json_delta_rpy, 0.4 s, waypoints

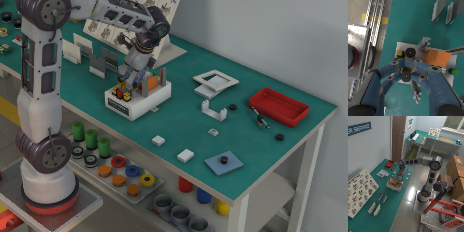R 691 19 119, -7 37 -93, 98 19 0, 0, tips 18 -7 143, 18 4 141, -18 17 146, -18 -17 146. Base. Camera -389 -1053 1100, 62 51 -59, 64 -76 2

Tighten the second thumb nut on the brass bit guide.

{"arm": {"position": {"x": 3.1, "y": 0.5, "z": 0.4}, "rotation": {"roll": 0.0, "pitch": 0.1, "yaw": -9.9}, "thumb": {"thumb_x": 0.0, "thumb_y": 11.9, "thumb_z": -6.4}, "index": {"index_x": 0.0, "index_y": -16.5, "index_z": -9.3}, "middle": {"middle_x": 0.0, "middle_y": -30.3, "middle_z": -15.4}, "ring": {"ring_x": 0.0, "ring_y": 30.5, "ring_z": -15.4}}, "base": {"forward": 0.0, "left": -0.1, "turn_left": 0.0}}
